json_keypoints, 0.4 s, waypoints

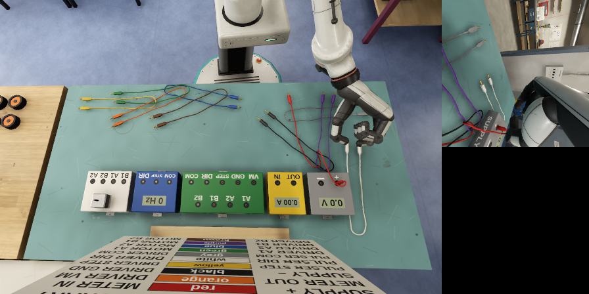R 710 248 131, 72 -17 -67, 22 98 -1, 8, tips 24 45 154, 25 88 156, 9 61 105, -14 57 94, -31 56 84. Base. Camera 896 -118 774, -32 -2 -95, 7 100 -5
{"arm": {"points": [623.9, 267.8, 211.6, 707.1, 233.8, 130.7, 713.3, 261.4, 130.4], "thumb": [24.2, 45.2, 154.3], "index": [24.8, 88.4, 156.4], "middle": [9.2, 61.1, 105.0], "ring": [-14.1, 57.3, 93.6], "little": [-30.6, 55.5, 84.3]}, "base": [0.0, 0.0, 0.000]}

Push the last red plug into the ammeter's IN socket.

{"arm": {"points": [607.7, 271.1, 235.4, 680.2, 241.6, 143.4, 686.0, 269.2, 143.5], "thumb": [24.1, 44.6, 154.2], "index": [24.6, 87.7, 156.3], "middle": [9.1, 61.2, 105.1], "ring": [-14.2, 57.3, 93.3], "little": [-30.3, 55.6, 84.2]}}
